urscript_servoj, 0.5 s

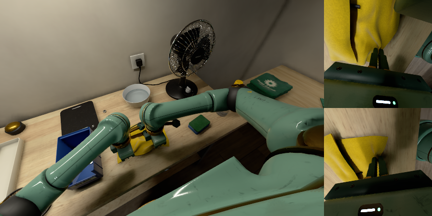R joints 61 34 -85 116 93 -108 25, 348 -111 22, 0 0 -100, -100 0 0, 7. L joints 44 11 -66 103 93 -135 34, 354 13 23, 0 0 -100, -100 -1 0, 4. Torso joints 402. Base. Head -25 50. Camera 115 -33 555, 58 -27 -77, -42 -91 0
servoj([1.0575, 0.5918, -1.4919, 2.0164, 1.6230, -1.8786, 0.4412]) # right
rq_move(239) # right
servoj([0.7653, 0.2005, -1.1575, 1.8002, 1.6160, -2.3611, 0.5985]) # left
rq_move(245) # left
set_torso([0.402])
set_base([0.000, 0.000, 0.0000])
set_head([-0.4370, 0.8710])

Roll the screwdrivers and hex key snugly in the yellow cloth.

servoj([1.0503, 0.6300, -1.5079, 2.0764, 1.6166, -1.8856, 0.4708]) # right
rq_move(240) # right
servoj([0.7571, 0.2023, -1.2088, 1.8586, 1.6288, -2.3737, 0.6841]) # left
rq_move(255) # left
